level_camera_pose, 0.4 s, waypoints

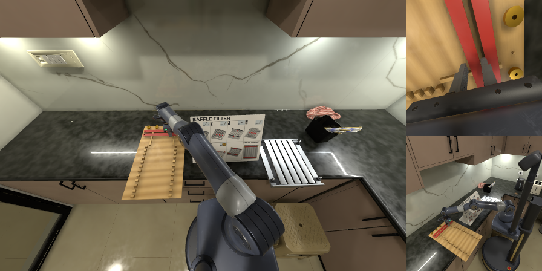R -231 750 616, 0 100 0, -3 0 100, 27. Base. Head 0 52. Camera 786, 0 78 62, 100 0 0
R442688404500600500497500600027 B500500500 E500500

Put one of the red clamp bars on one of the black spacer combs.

R442687404500600500497500600028
